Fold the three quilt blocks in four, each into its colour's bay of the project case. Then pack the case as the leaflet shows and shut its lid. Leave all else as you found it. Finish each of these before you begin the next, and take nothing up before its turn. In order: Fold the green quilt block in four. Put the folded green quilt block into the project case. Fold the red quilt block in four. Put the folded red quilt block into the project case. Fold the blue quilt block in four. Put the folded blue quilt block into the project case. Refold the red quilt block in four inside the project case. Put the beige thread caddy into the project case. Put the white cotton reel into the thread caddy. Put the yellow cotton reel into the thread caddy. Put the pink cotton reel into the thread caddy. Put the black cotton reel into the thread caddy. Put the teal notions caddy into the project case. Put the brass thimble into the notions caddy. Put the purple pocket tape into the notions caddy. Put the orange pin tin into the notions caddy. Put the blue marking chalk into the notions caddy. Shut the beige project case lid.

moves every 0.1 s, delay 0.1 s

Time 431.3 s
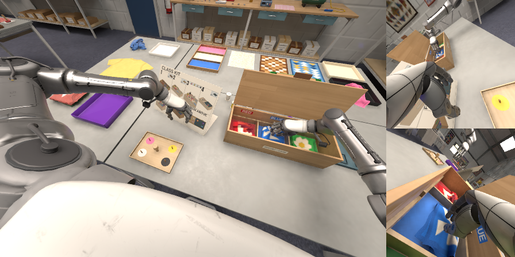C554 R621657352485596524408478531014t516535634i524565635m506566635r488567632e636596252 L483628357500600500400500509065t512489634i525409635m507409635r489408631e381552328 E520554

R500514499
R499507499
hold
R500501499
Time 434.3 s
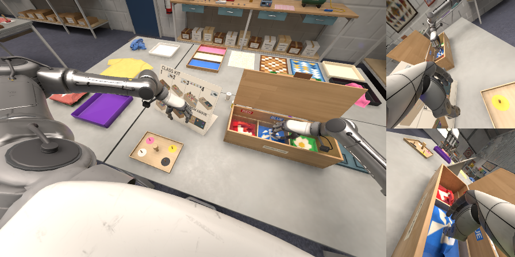C554 R619647345495598520420484557026t515529634i524571635m506572635r488572632e643592237 L483628357500600500400500509065t512489634i525409635m507409635r489408631e381552329 E520554

R506492504497516498500
R506494503497516498500
R504497502498516499500
R504499501499516500500
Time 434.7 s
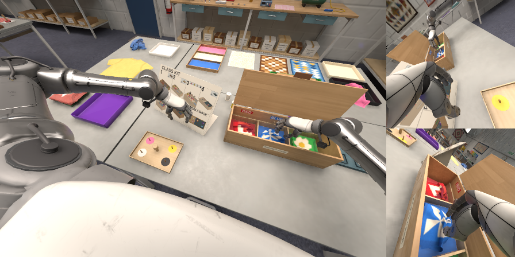C554 R622645347502599515435490575026t515529634i524571635m506572635r488572632e645590235 L483628357500600500400500509065t512489634i525409635m507409635r489408631e381552329 E520554

R503499501500516500500
R503498502500516499500
R502499502500516499500
R503499502500516499500
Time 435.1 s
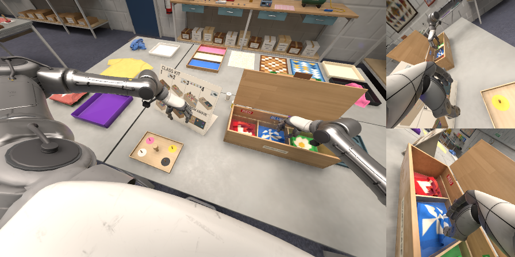C554 R624644348505599513455491589026t515529634i524571635m506572635r488572632e643594233 L483628358500600500400500509065t512489634i525409635m507409635r489408631e381552329 E520554

R503500501499516500500
R503500501499517500500
R502500501500517499500
R502500501500516499500
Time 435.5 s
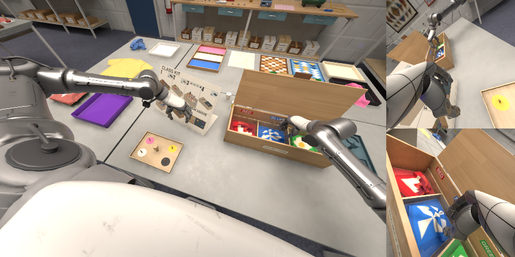C554 R625644349508599510478492597026t515529634i524571635m506572635r488572632e640600232 L483628358500600500400500509065t512489634i525409635m507409635r489408631e381552329 E520554

R502500501499516499500
R502500501499516499500
R502501501499516499500
R502501500499516500500
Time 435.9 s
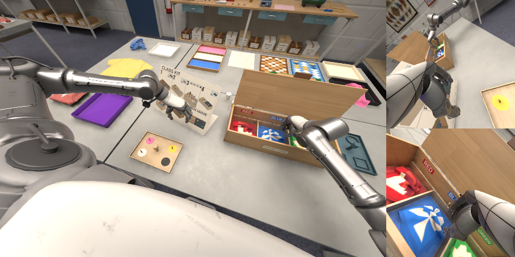C554 R627645350510599507502493600026t515529634i524571635m506572635r488572632e635606233 L483628358500600500400500509065t512489634i525409635m507409635r489408631e381552329 E520554

R501501500499516500500
R501501500499516499500
R501501500499513499500
R500501500500510499500
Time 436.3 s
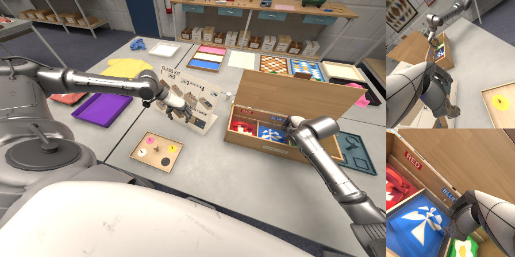C554 R627645350511599503526494596026t515529634i524571635m506572635r488572632e629612237 L483628358500600500400500509065t512489634i525409635m507409635r489408631e381552329 E520554

R500500500
hold
hold
R500499499500500500500
R500500499500501500500
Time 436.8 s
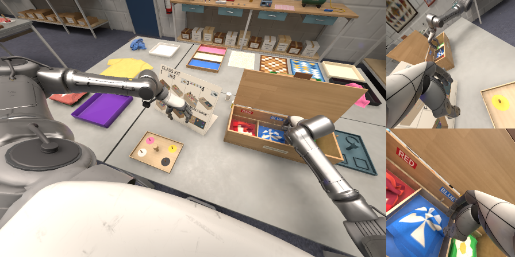C554 R628646350512599502532494595026t515529634i524571635m506572635r488572632e627614238 L483628357500600500400500509065t512489634i525409635m507409635r489408631e381552329 E520554

R500505499499503499500
R500510499498506497500
R499515499498510496500
R499519500498511496500
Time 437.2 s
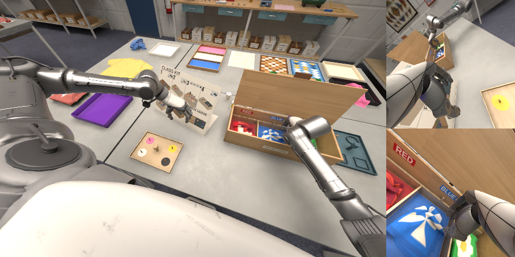C554 R628648350514599500536495593026t515529634i524571635m506572635r488572632e625615240 L483628358500600500400500509065t512489634i525409635m507409635r489408631e381552329 E520554

R499521499499508497500
R499520499
R500516499
R501512499500500499500
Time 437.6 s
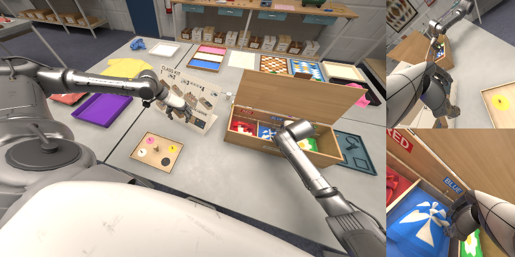C554 R628657350518598497546495588026t515529634i524571635m506572635r488572632e620620241 L483628357500600500400500509065t512489634i525409635m507409635r489408631e381552328 E520554

R500506499
hold
hold
hold
Rt500502500m500498500r500497500
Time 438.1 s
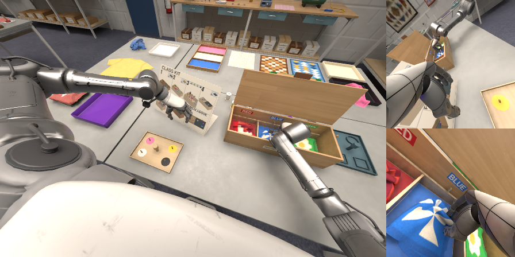C554 R628660350519598497546494588026t515529634i524571635m506572635r488572632e619621241 L483628357500600500400500509065t512489634i525409635m507409635r489408631e381552328 E520554

Rt501505500i500496500m500495500r500494500
Rr500494500
Rt501504500i500496500m500495500r500494500
Rt501504500i500496500m500495500r500494500
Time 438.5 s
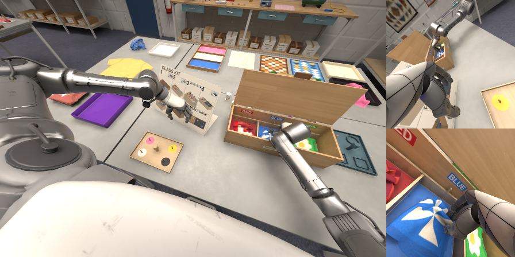C554 R628660350518598497546494588018t516534634i524568635m506567635r488566632e619621241 L483628357500600500400500509065t512489634i525409635m507409635r489408631e381552329 E520554

Ri500496500m500495500r500494500
Rt501504500i500496500m500495500r500494499
Rt501504500i500496500m500495500r500494499
Rt501504500i500496500m500495500r500494500
